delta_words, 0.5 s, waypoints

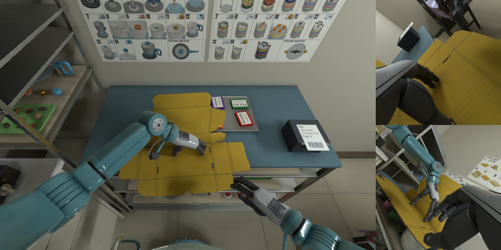R 159 567 179, -48 70 53, -50 -72 49, 35, tips 15 22 124, 21 72 125, 4 71 125. L 1 605 336, 1 100 8, -100 1 -7, 89, tips 15 6 125, 21 -100 125, 4 -95 125. Base. Head 0 52. Camera 621, 0 79 62, 100 0 0

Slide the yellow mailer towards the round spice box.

R left 18 down 10 near 20 tipaway 5 ccw 4 tipleft 4 open 1t500500500i500500500 L right 1 down 7 near 1 tipleft 1 open 4t500500500i500500500m500493501 B500500500 E501500
